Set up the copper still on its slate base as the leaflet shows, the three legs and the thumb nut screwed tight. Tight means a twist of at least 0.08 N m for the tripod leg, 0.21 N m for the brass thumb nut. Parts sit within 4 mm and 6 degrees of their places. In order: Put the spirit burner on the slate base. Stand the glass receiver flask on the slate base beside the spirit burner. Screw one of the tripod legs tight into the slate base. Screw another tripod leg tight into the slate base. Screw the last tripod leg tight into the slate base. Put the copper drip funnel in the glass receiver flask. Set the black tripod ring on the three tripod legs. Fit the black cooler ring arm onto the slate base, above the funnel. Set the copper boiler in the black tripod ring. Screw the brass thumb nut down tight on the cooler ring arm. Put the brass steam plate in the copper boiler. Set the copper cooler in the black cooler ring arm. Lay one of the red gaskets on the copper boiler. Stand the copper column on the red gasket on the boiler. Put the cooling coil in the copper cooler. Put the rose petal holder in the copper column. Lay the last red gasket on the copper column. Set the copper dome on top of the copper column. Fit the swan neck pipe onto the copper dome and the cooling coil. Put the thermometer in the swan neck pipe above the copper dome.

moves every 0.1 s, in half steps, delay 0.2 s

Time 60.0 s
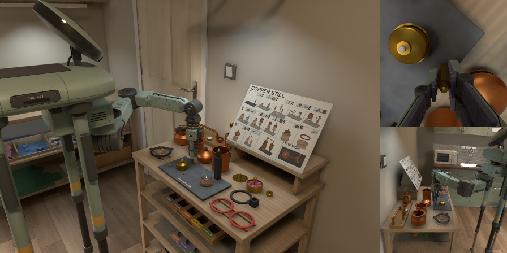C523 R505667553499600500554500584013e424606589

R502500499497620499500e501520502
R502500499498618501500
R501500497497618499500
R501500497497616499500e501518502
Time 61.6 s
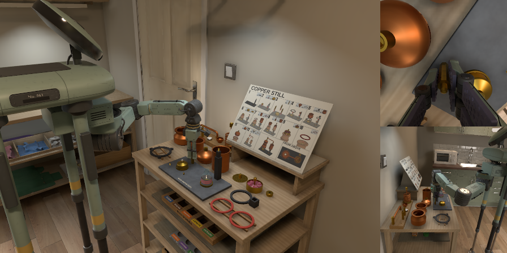C523 R506667553499600501469500405013e425620590

R499498498498500501514
R499498498498500501510
hold
hold
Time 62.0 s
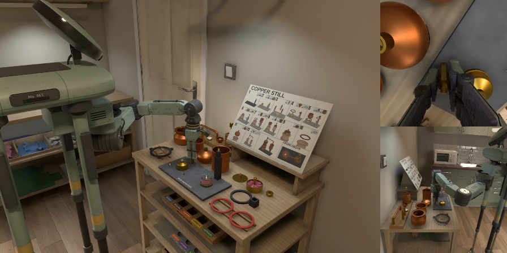C523 R505666553499600500468500405018e425620590

R500502500500496500500
R500502500500476500500
R500500500500450500500
R500500500500420500500e498492501
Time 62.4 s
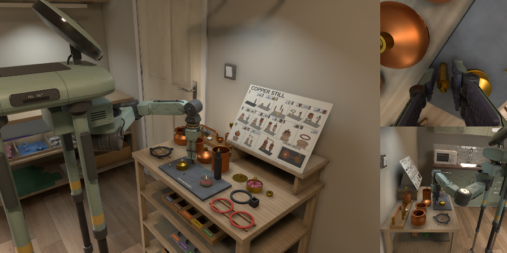C523 R505667553499600500475500403023e425620590

R500500500502396499500
R500500500502386499500e498488501
R500500500502382499500
R500500500500380500500
